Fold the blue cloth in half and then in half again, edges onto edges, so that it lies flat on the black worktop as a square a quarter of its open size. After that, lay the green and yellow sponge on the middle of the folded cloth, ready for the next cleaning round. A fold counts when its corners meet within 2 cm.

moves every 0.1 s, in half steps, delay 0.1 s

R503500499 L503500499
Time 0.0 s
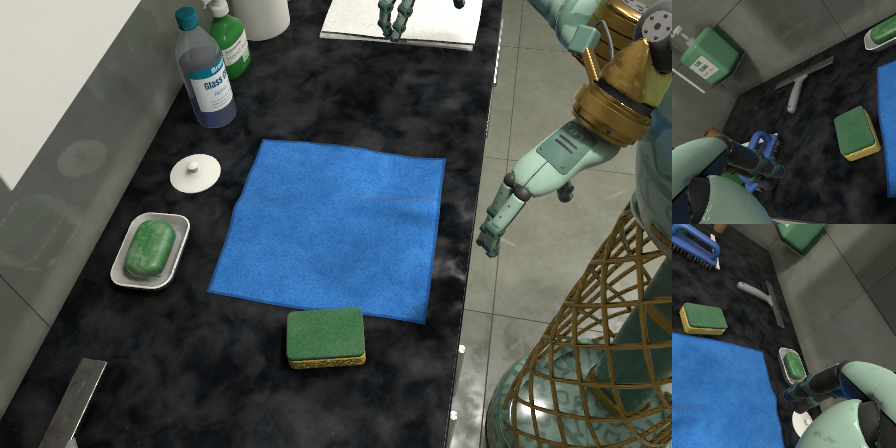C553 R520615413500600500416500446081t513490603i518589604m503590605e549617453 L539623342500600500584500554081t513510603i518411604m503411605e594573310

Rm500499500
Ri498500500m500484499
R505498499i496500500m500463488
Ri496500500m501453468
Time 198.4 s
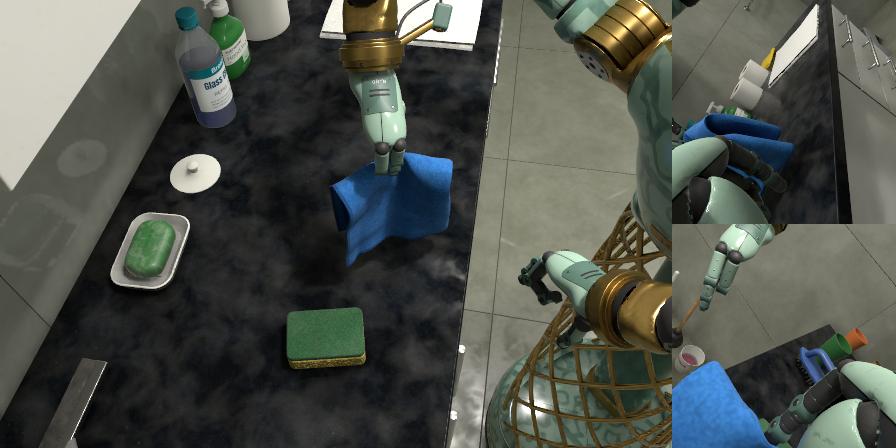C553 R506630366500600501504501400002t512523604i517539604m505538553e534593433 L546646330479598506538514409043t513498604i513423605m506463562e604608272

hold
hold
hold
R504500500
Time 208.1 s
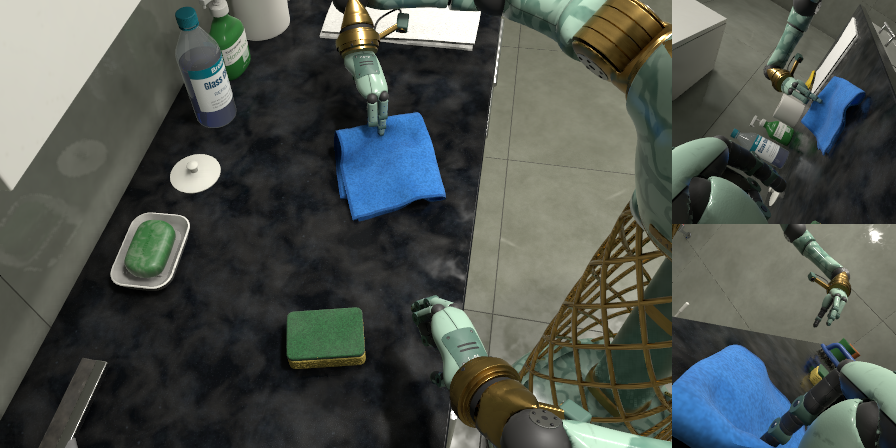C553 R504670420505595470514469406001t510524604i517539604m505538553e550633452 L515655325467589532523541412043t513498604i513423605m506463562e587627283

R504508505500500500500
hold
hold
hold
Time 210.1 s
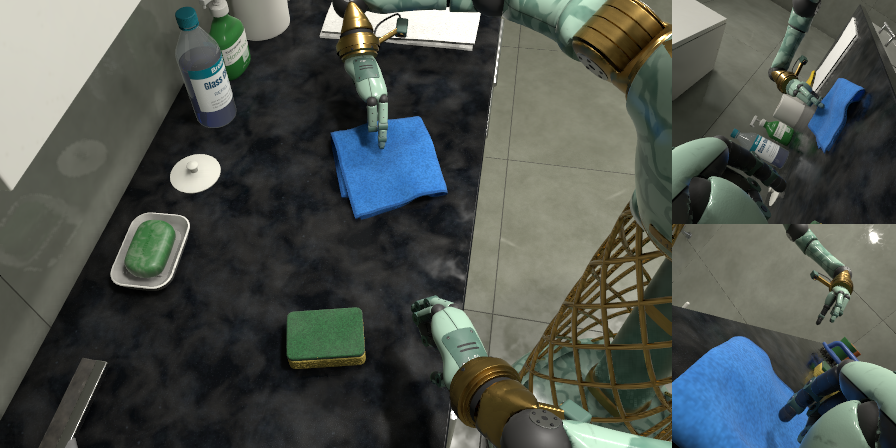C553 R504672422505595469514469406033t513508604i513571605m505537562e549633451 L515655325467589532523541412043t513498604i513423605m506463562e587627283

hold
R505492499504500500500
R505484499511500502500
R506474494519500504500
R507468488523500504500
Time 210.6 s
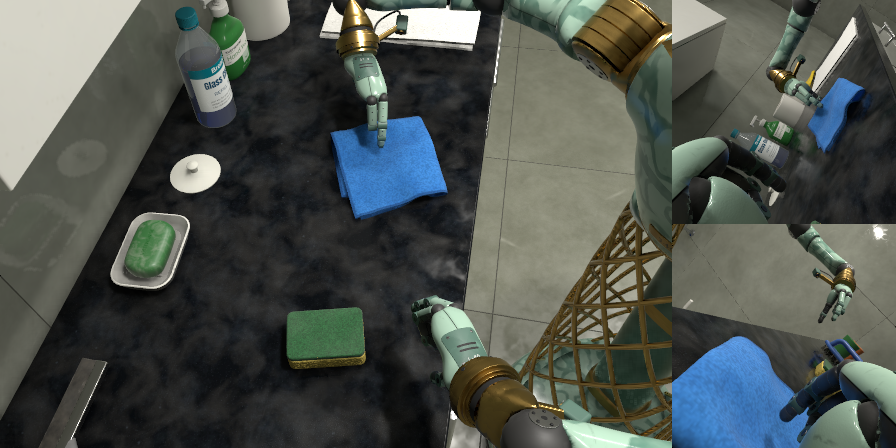C553 R504671422504596473514473405034t513508604i512571605m505537562e550632452 L515655325467589532523541412043t513498604i513423605m506463562e587627283

R509470484521500503500
R507478483515500502500
R507488488509500501500
hold
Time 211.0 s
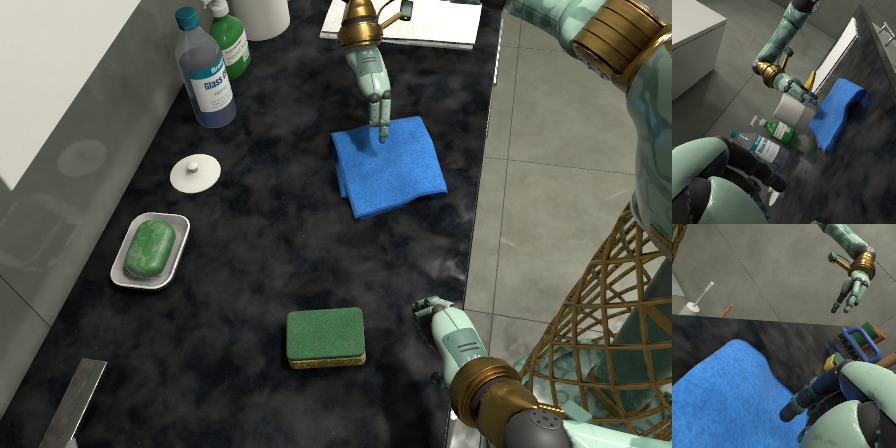C553 R504665420502599488514488402034t513508604i512571605m505537562e551631453 L515655325467589532523541412043t513498604i513423605m506463562e587627283

hold
R504498500
hold
hold
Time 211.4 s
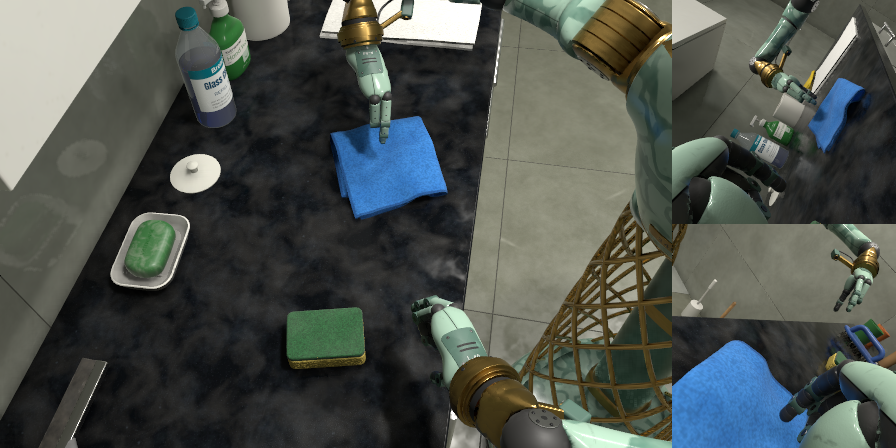C553 R505665419502599490514489402034t513508604i512571605m505537562e551631453 L515655325467589532523541412043t513498604i513423605m506463562e587627283

R503498499
hold
hold
R506510510502494501500t500502500i501498500
R507520520503490502500t500503500i501497500
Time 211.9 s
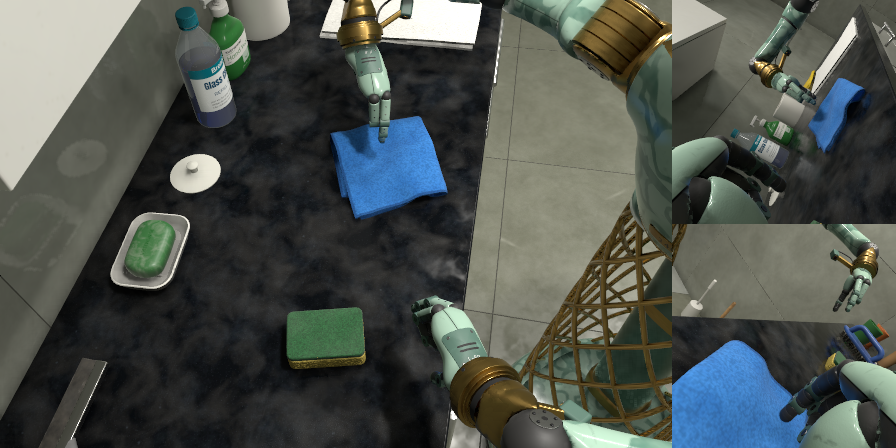C553 R504665419502599489514489402034t513508604i512571605m505537562e551631453 L515655325467589532523541412043t513498604i513423605m506463562e587627283

R506524522503490502500t500507500i501492500m500500498
R505522519502490501500t500501500i500499500m499500500
R506512510502494501500t500505500i500495500m500500499
R505504503t499500500i500501500m500500501
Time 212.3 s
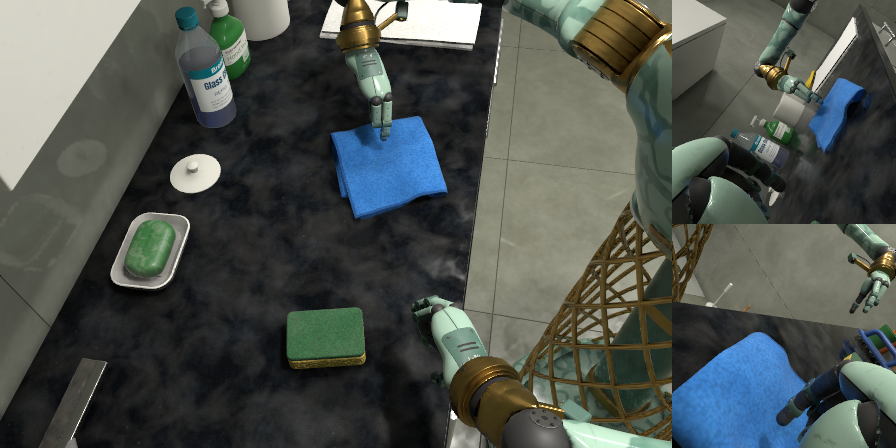C553 R505670424502600491522491403026t513512604i513566605m505537561e550630452 L515655325467589532523541412043t513498604i513423605m506463562e587627283

hold
Rt500499500
Ri499501500
R505510499
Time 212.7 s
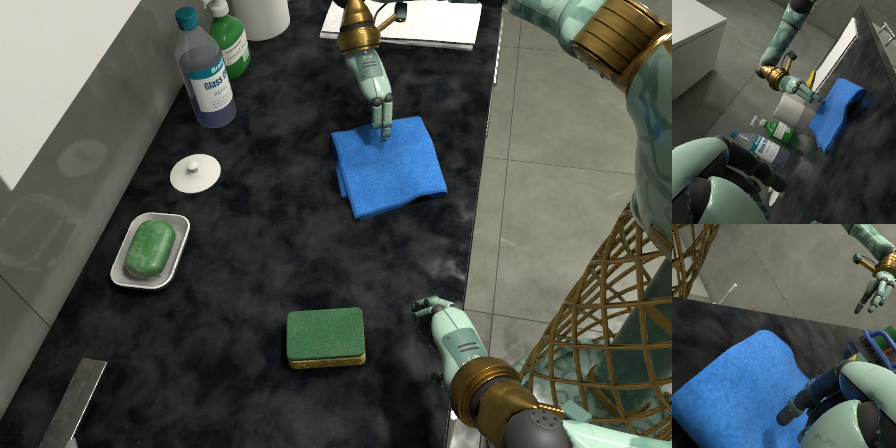C553 R505670424502600492523492403026t512512605i513566605m505537562e550630452 L515655325467589532523541412043t513498604i513423605m506463562e587627283

R504520500
R504524500
R504522500
R504514500
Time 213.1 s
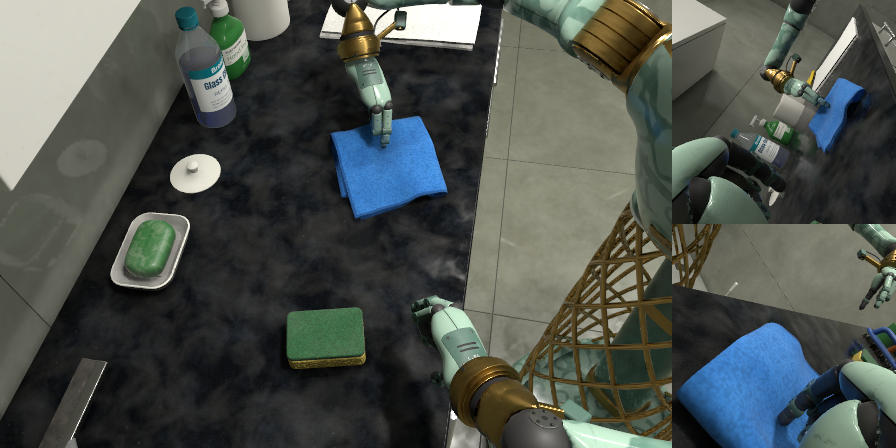C553 R505675425502600492523492403027t513512605i512567605m505537562e550630452 L515655325467589532523541412043t513498604i513423605m506463562e587627283

hold
hold
Ri501499500
Rt500504500i501496500
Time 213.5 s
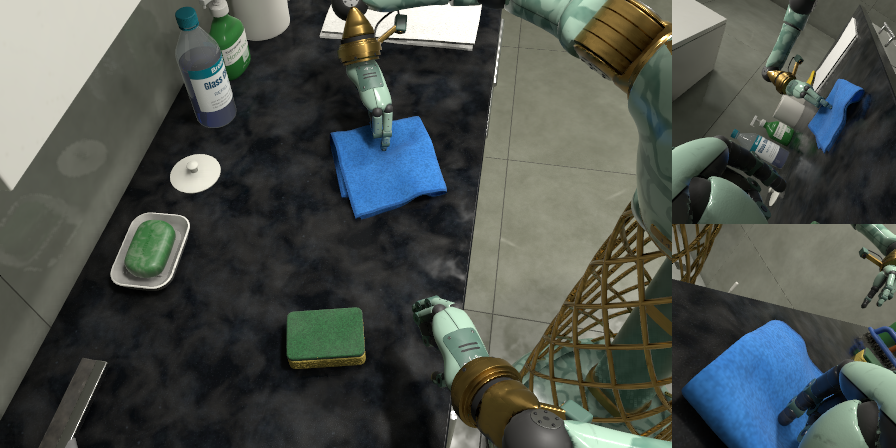C553 R505676425501600492523492403027t513512605i512567605m505537562e549630452 L516655325466589532523541412043t513498604i513423605m506463562e587627283

Rt500505500i500495500
Rt500505500
Rt500504500i500495500
Rt500504500
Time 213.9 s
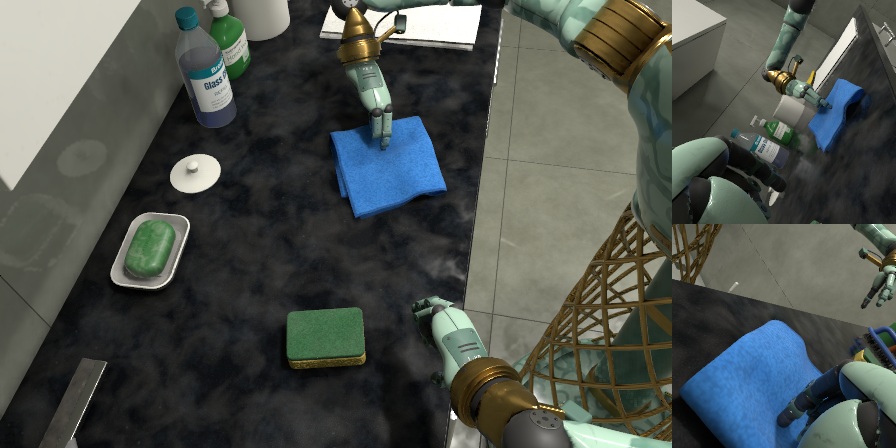C553 R505676424501600492523491403021t513517605i512565605m505537562e549630452 L515655325467589532523541412043t513498604i513423605m506463562e587627283

Rt500504500i501495500
Rt500504500
Rt500504500
Rt500504500i500495500
Rt500504500
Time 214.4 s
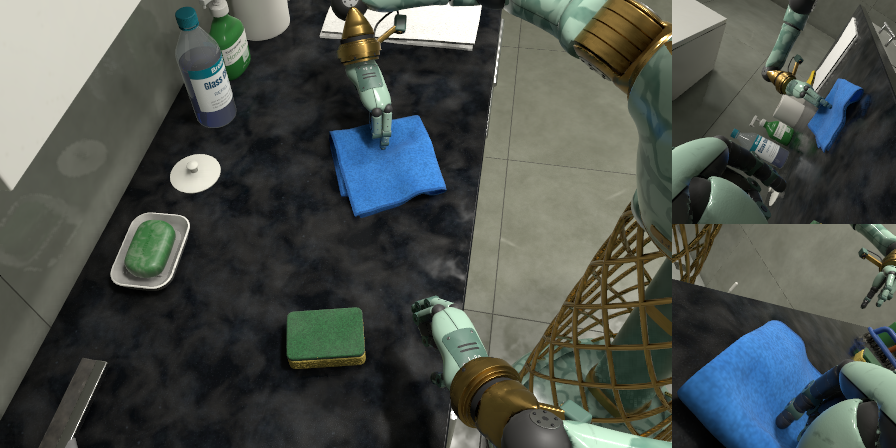C553 R504676424501600491523491403016t513521605i513563605m505537562e549630452 L515655325467589532523541412043t513498604i513423605m506463562e587627283

Rt500504500i500501500
Rt499504500i500501500
Rt499504500
Rt500505500
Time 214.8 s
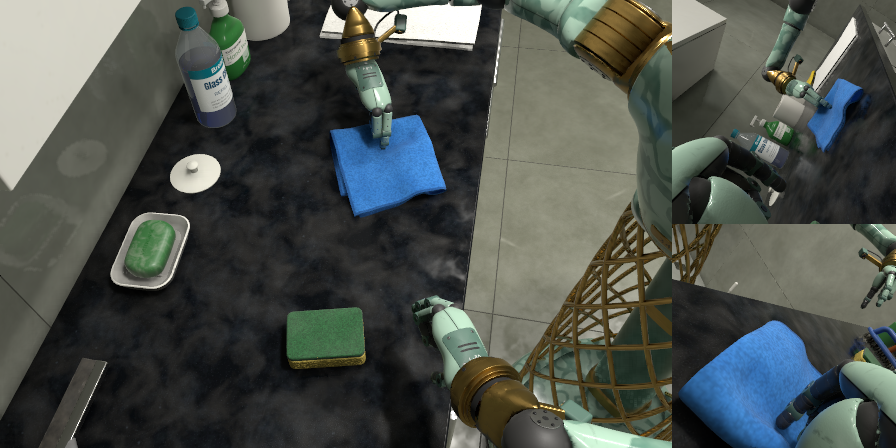C553 R505676425501600491523491403012t513526605i512564605m505537562e549630452 L515655325467589532523541412043t513498604i513423605m506463562e587627283

Rt500505500
Rt500505500
Rt500505500
Rt500505500
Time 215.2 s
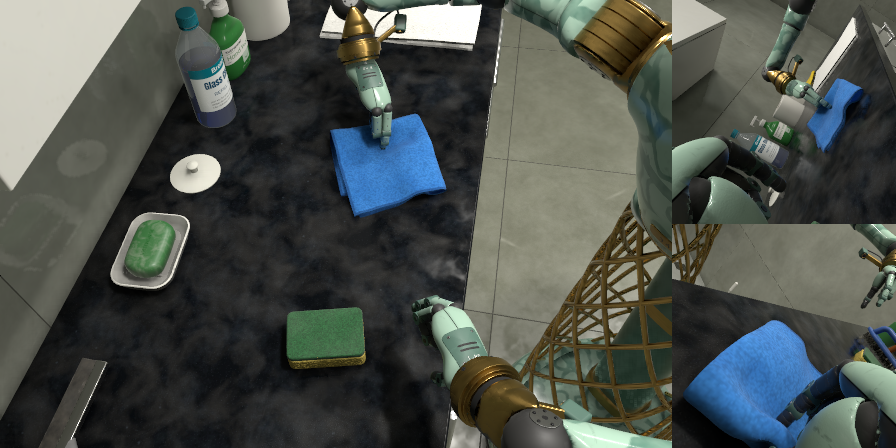C553 R504676425501600492523491403007t513531605i512564605m505537562e549630452 L515655325467589532523541412043t513498604i513423605m506463562e587627283

Rt500506500
Rt500506499
Rt500506499i500498500
Rt501506497i501494499m500500499
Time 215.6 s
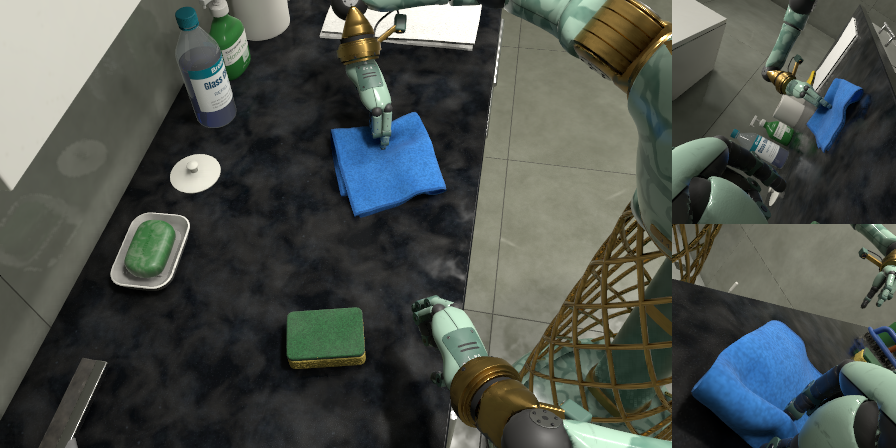C553 R504676425501600492523491403002t513536605i512565605m505537562e549630452 L515655325467589532523541412043t513498604i513423605m506463562e587627283

Rt501509496i501489498m500500497
Rt501510496i502487498
R504500500m500500497
R504490500i501491499m500500497
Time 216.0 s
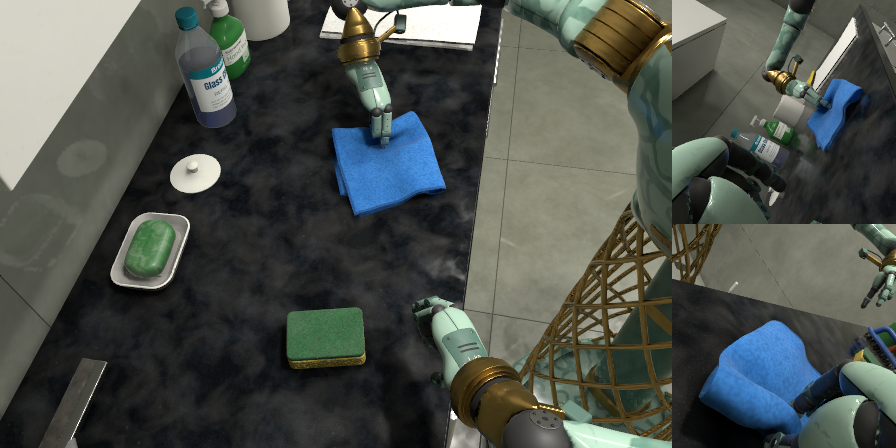C553 R504676424501600492523492403000t513542603i513560605m505537560e549630452 L515655325467589532523541412043t513498604i513423605m506463562e587627283

R505478499t501506498
R507468495503500499500m500500497
R508462491504500500500
R509464489503500502500t501507498m500500498
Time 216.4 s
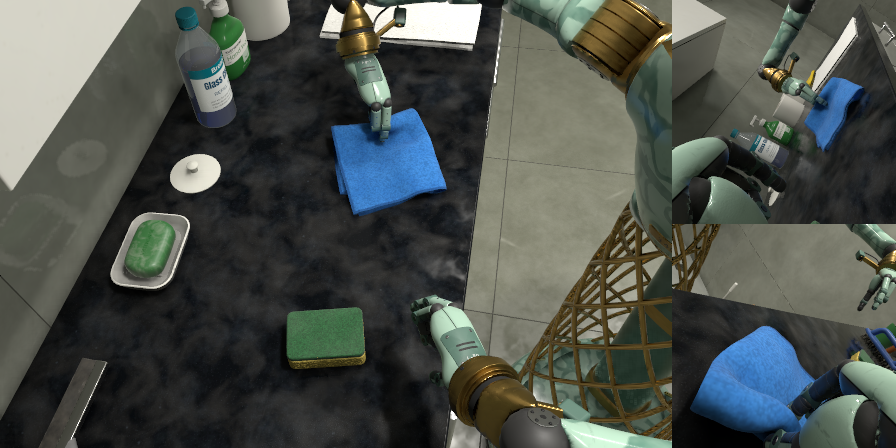C553 R504672424502600493523492403000t513542603i513559605m505537557e550630452 L515655325467589532523541412043t513498604i513423605m506463562e587627283

R508472491503500502500m500500498
R506484494m500500498
Ri501492498m500500498
Rt501508497i501491498m500501498
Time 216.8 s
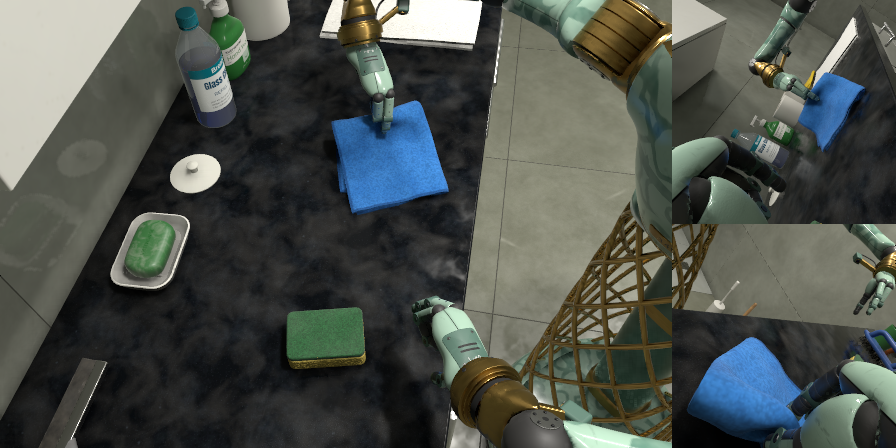C553 R505666423501600495523495403000t512542604i513559605m505537555e550630453 L515655325466589532523541412043t513498604i513423605m506463562e587627283

hold
hold
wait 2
R505500496
hold
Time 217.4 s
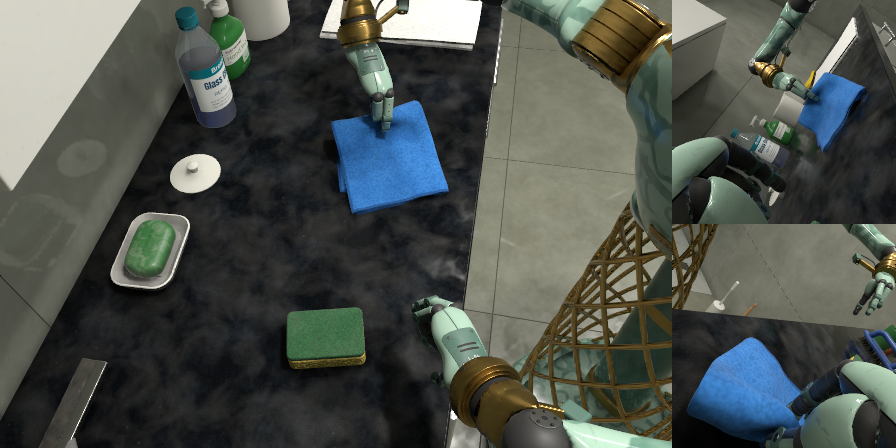C553 R505666423501600495523495403000t513543604i513559605m505538553e550629453 L515655325467589532523541412043t513498604i513423605m506463562e587627283

hold
R504498500
hold
R506490497
R506474490500502500500
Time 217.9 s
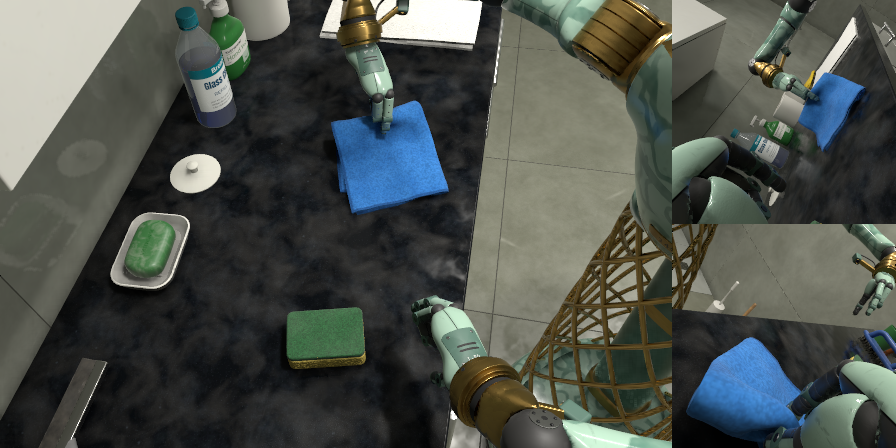C553 R505666422501600495523495403000t513543604i513559605m505538553e550629453 L515655325467589532523541412043t513498604i513423605m506463562e587627283

R507458483502502501500
R509450480503502499500
R509448480503504499500
R508448482502504501500
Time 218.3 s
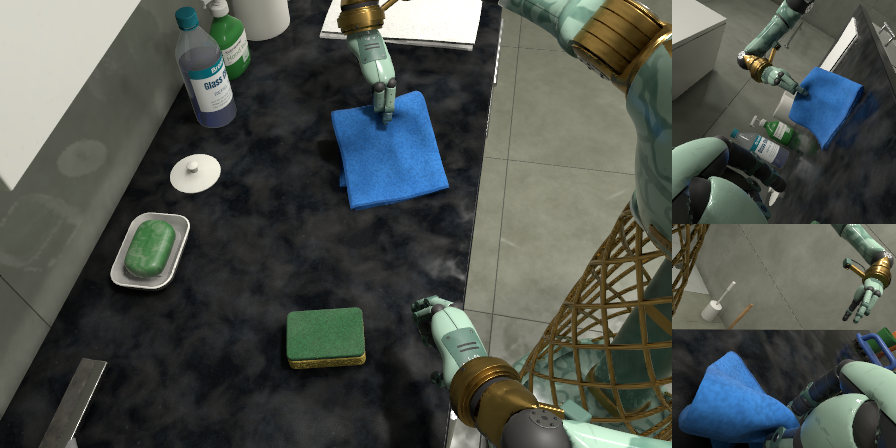C553 R506657419501600497521496402000t513543604i513559605m505539553e549628452 L515655325467589532523541412043t513498604i513423605m506463562e587627283

R507450488502504501500
R506452494
R504456500502502501500
R502458504502502501500
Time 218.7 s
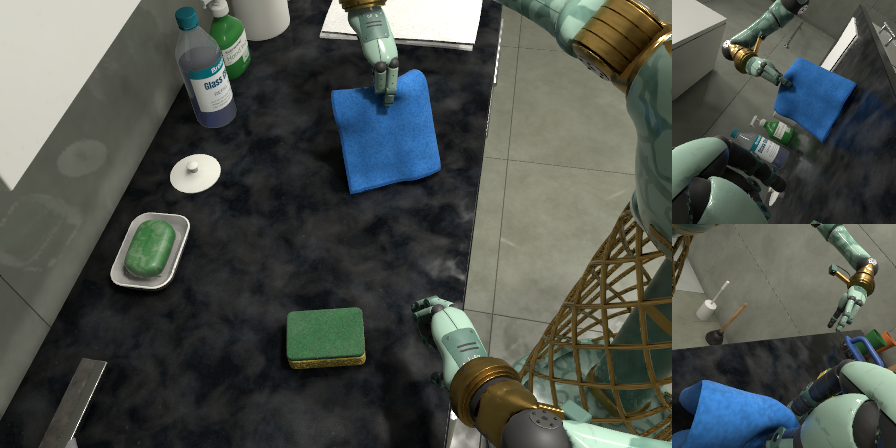C553 R506646417500600498518498402000t512543604i513559605m505539553e547626452 L515655325467589532523541412043t513498604i513423605m506463562e587627283

R501460505500502500500
R502464508501502498500
R501464510503502499500
R501464510502502501500
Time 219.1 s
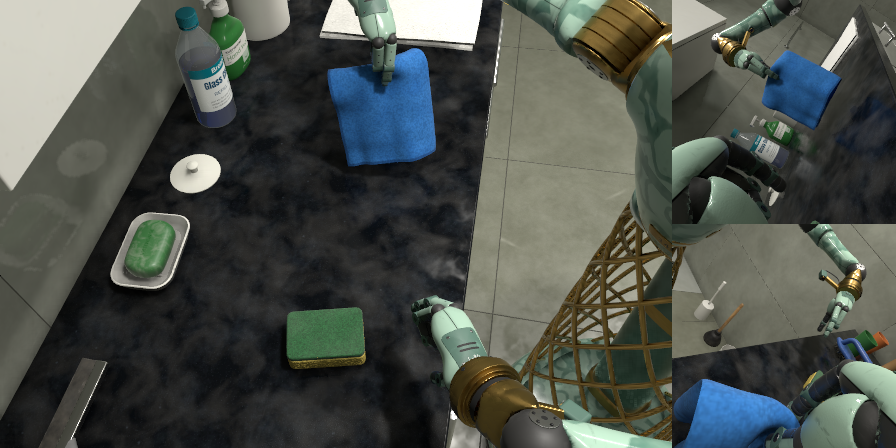C553 R506638419500600499517499401000t512543604i513559605m505539553e545622451 L515655325467589532523541412043t513498604i513423605m506463562e587627283

R502470508
R504478505500502500500
R504484505
R502486504502502501500
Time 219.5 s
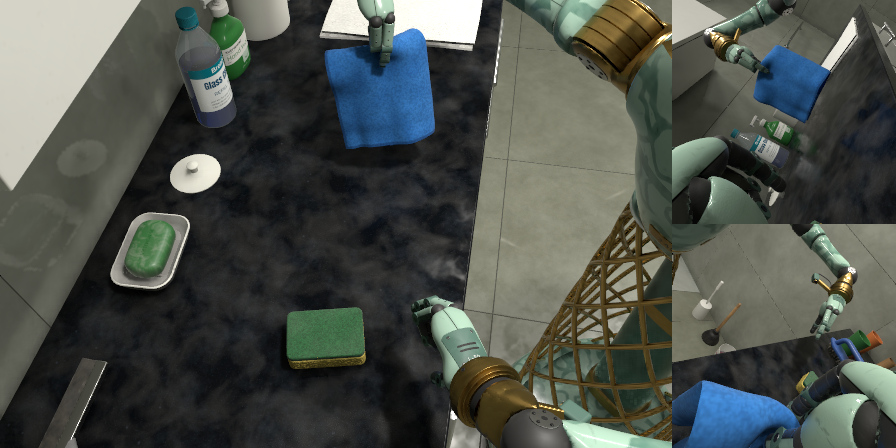C553 R505632421500600499515499401000t512543604i513559605m505539553e543619450 L515655325467589532523541412043t513498604i513423605m506463562e587627283

R502488501
hold
hold
hold
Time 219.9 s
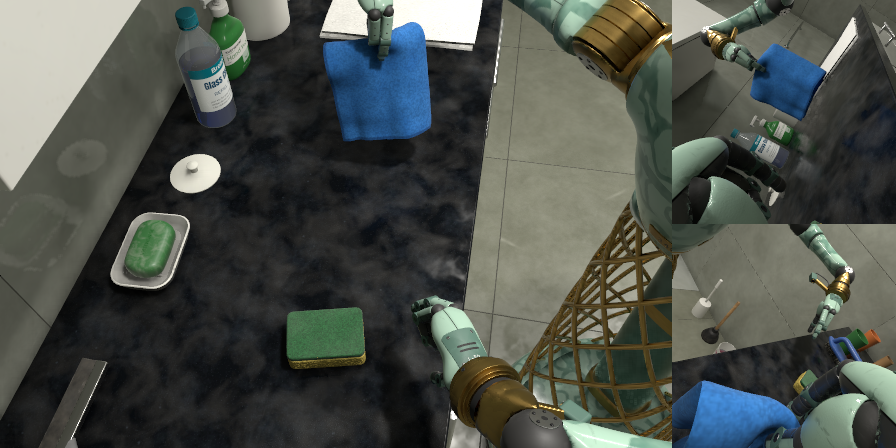C553 R505630421500600500515500401000t512543604i513559605m505539553e543617449 L515655325467589532523541412043t513498604i513423605m506463562e587627283

hold
hold
hold
hold
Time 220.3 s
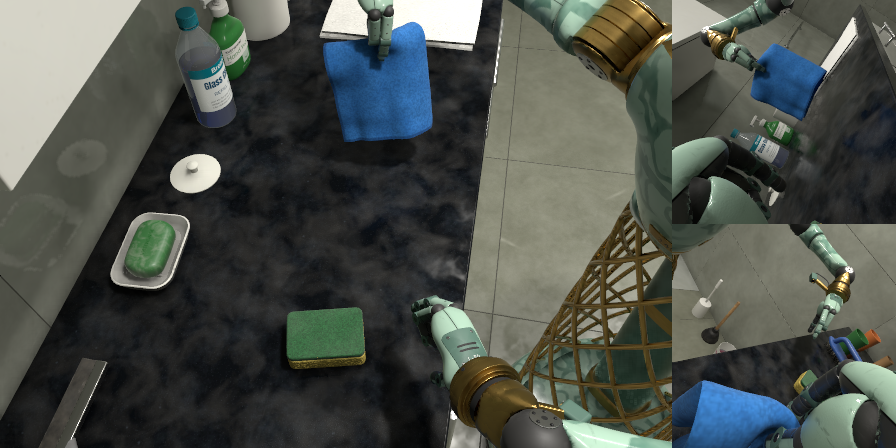C553 R505630421500600500515500401000t512543604i513559605m505539553e543617449 L515655325467589532523541412043t513498604i513423605m506463562e587627283

hold
hold
hold
hold
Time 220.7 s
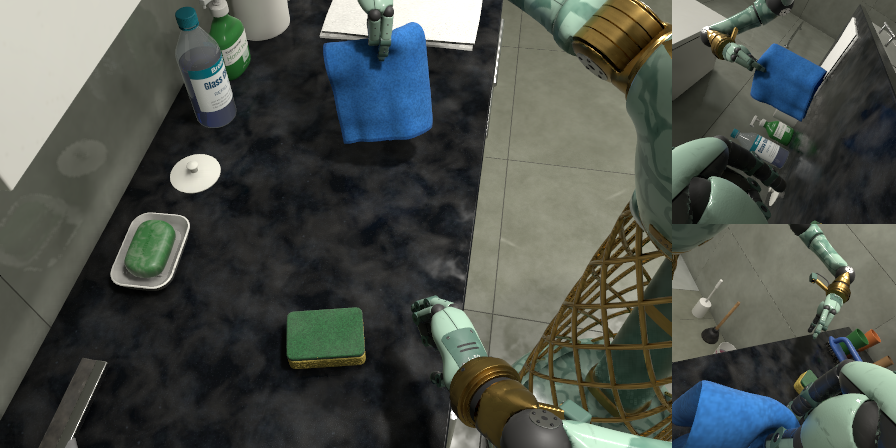C553 R505630421500600500515500401000t512543604i513559605m505539553e543617449 L515655325467589532523541412043t513498604i513423605m506463562e587627283

hold
hold
R505502499
R505512503500508500500e510500506 Le495500504
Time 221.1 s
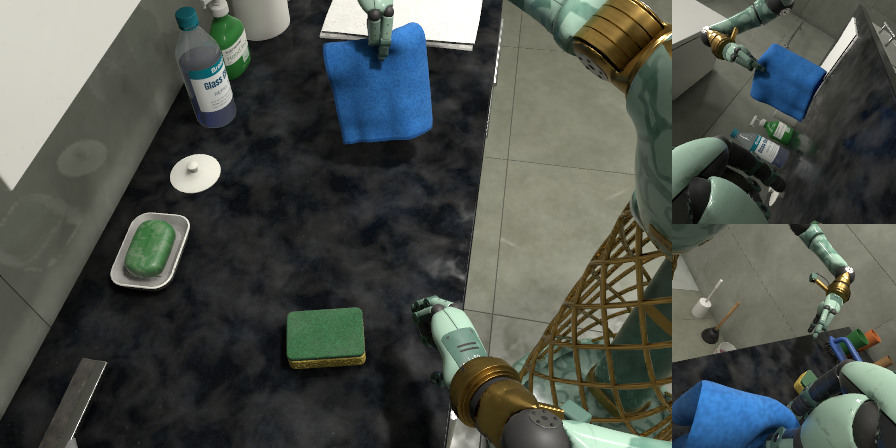C553 R505630421500600500515500401000t512543604i513559605m505539553e543617449 L515655325467589532523541412043t513498604i513423605m506463562e587627283

R504522505500516500500e516508512
R503530495500516500500e518512513
R505534480500512500500e515514511
R503534467500510500500t501507498e510510506
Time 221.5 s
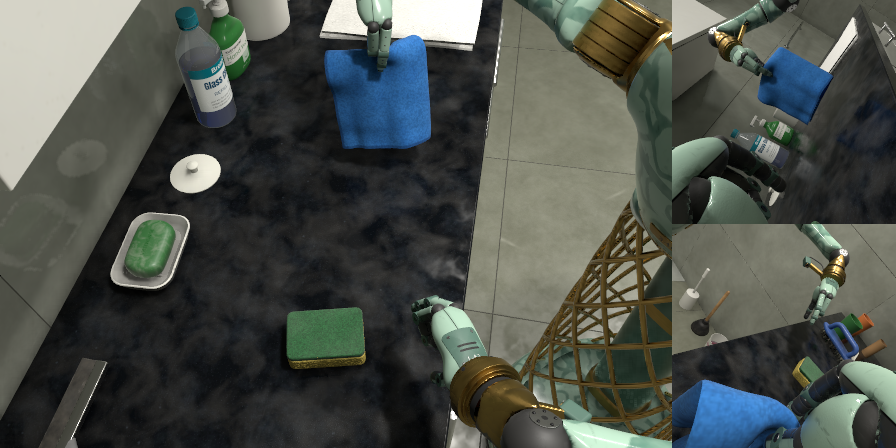C553 R505636421500600500505500400000t512543604i513559605m505539553e546619452 L515655325466589532523541412043t513498604i513423605m506463562e587627283

R503530455500506500500i500492499e503504502
R505526445502502501500
R505522440504500500500i501492498
R504520438504500500500i501491498
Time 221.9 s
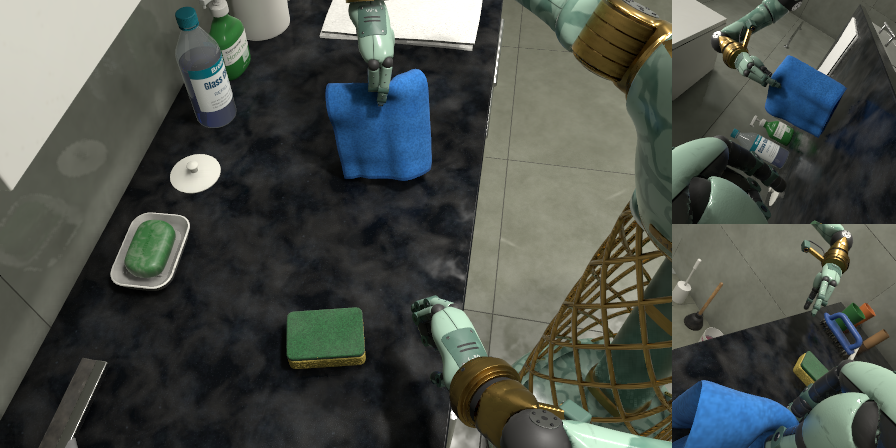C553 R505642411500600502501502400000t512542604i513558606m505539553e548621452 L515655325467589532523541412043t513498604i513423605m506463562e587627283

R503518435504500500500
R503520435504500500500
R505522436504500500500
R504524438506500501500
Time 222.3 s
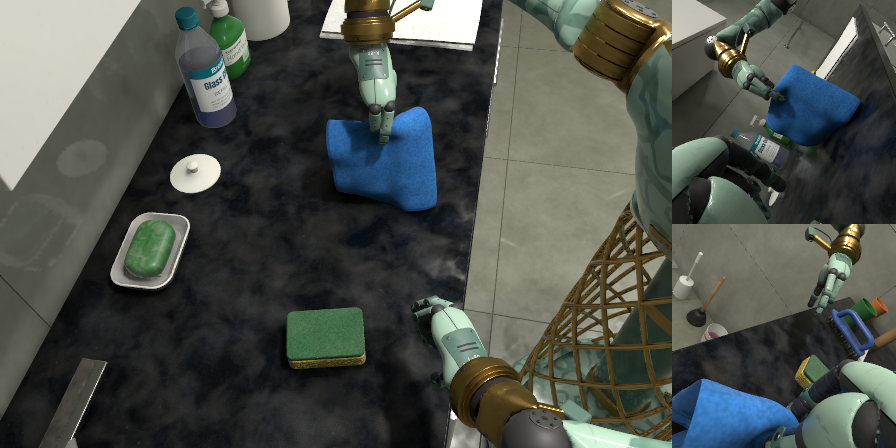C553 R505647397500600506501506400000t512542604i513558605m505539553e543619450 L515655325467589532523541412043t513498604i513423605m506463562e587627283

R503528439508500502500
R505532440509500501500
R506536443509500501500
R505536445509500501500
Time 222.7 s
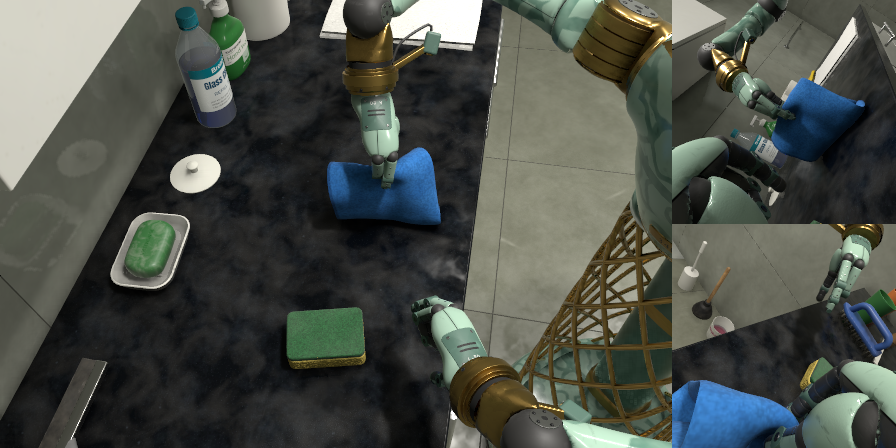C553 R506654384500599513502513401000t512542604i513558605m505539553e537615444 L515655325467589532523541412043t513498604i513423605m506463562e587627283

R504538446509500501500
R503540451509500501500
R505540456509500501500
R505538464508500502500
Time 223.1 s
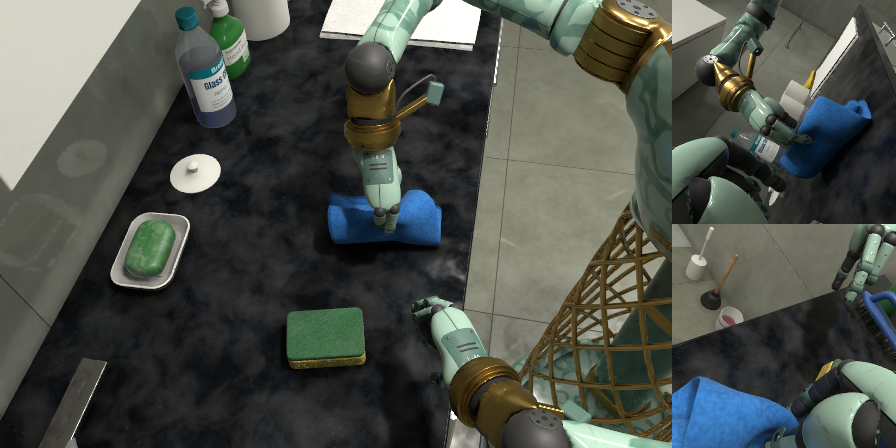C553 R506662373500598521502521402000t512541604i513558605m505539553e529613436 L515655325467589532523541412043t513498604i513423605m506463562e587627283

R503538472506500501500
R504536477e481512468
R504530481502500501500e486512476
R503518490502500501500e491506483
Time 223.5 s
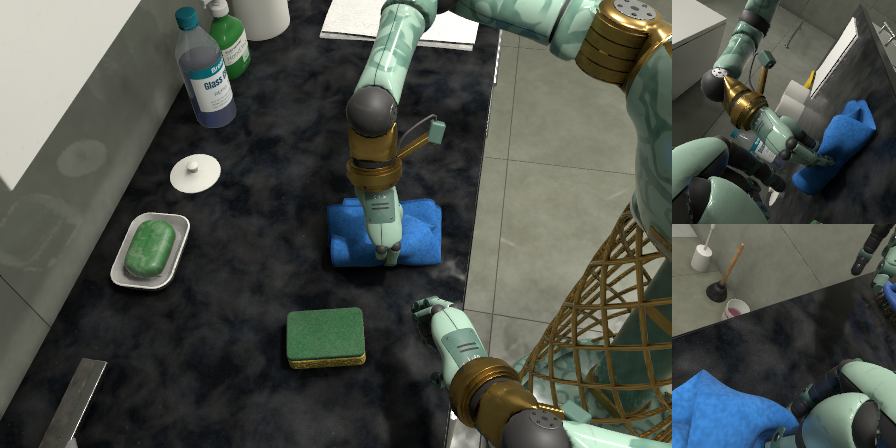C553 R506671367500597525502525403000t512541604i513558605m505539553e525613429 L515655325467589532523541412043t513498604i513423605m506463562e587627283

Re494504487
hold
R504498500
hold
Rt501499500i501496499m500499501
Rt501484502i500502500m500498505
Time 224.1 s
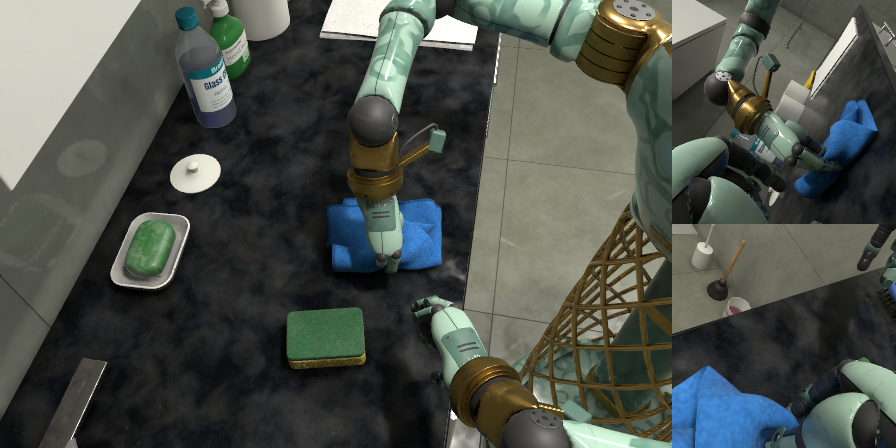C553 R506672366500597526502526403000t512541604i513558605m505539553e524614427 L515655325467589532523541412043t513498604i513423605m506463562e587627283

Rt501475501i500507500m500498507
Rt501475499i500508500m500500505
Rt500483499i500506500m500500505
hold
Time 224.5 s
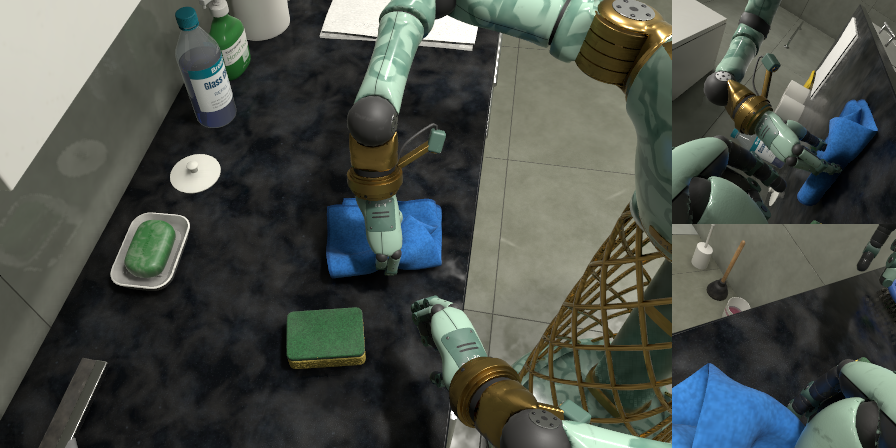C553 R506672366500597526502526403016t513521606i513563605m505537559e524614427 L515655325467589532523541412043t513498604i513423605m506463562e587627283

hold
hold
hold
R504500498
R503496490
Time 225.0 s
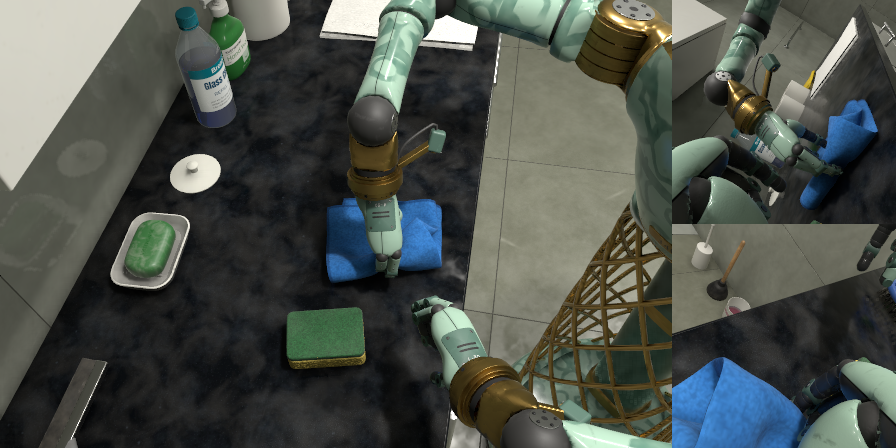C553 R506672366500597526502526403026t513513605i513566605m505537562e524614427 L515655325467589532523541412043t513498604i513423605m506463562e587627283

R504494481
R504490477
R504484474496500500500
R504478477491502499500
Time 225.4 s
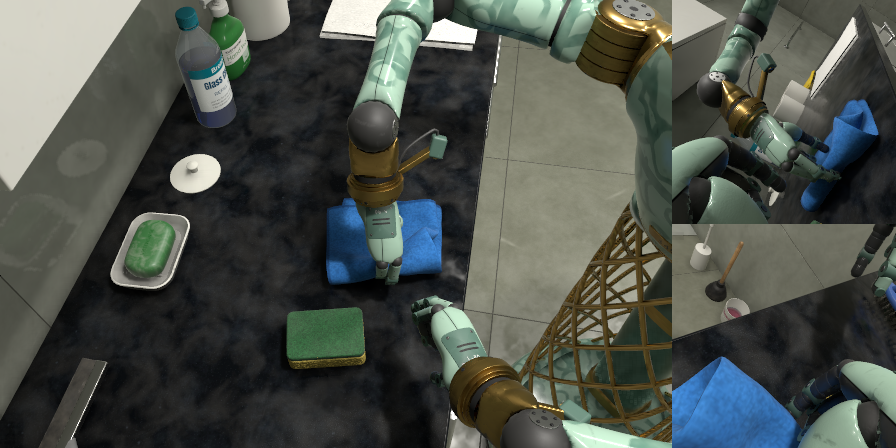C553 R506670362500597525502525403026t513513605i513566605m505537562e523613424 L515655325467589532523541412043t513498604i513423605m506463562e587627283

R505472484490500501500
R504466500487500502500
R504460514486500501500
R503462518487500499500
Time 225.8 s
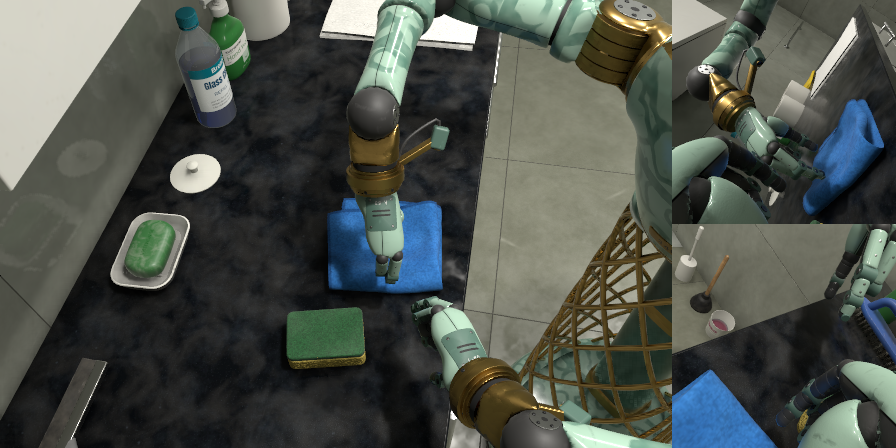C553 R506664360499599517501517401026t513513605i513566605m505537562e524612425 L515655325467589532523541412043t513498604i513423605m506463562e587627283

R504468516489500498500
R504482509
R503494502499500502500
hold
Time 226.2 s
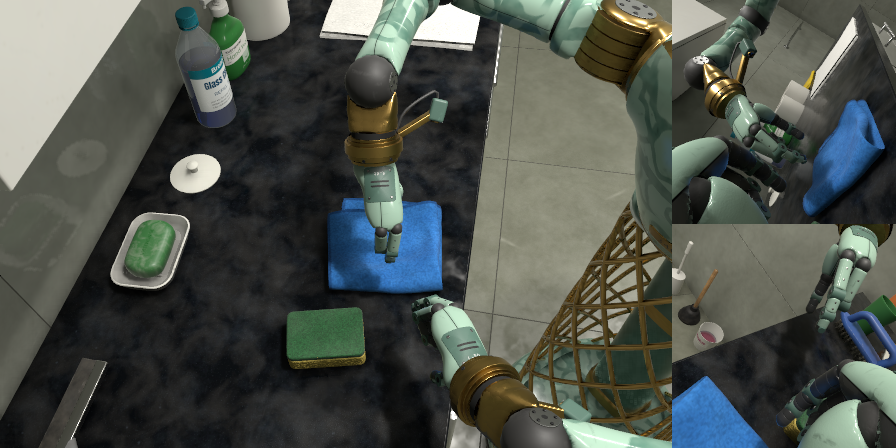C553 R506658363500599510501510401026t513513605i513566605m505537562e526612431 L515655325467589532523541412043t513498604i513423605m506463562e587627283

R504500498500500500500
hold
R502500504 L506498501
R493500517498502499500 L514494504497500498500
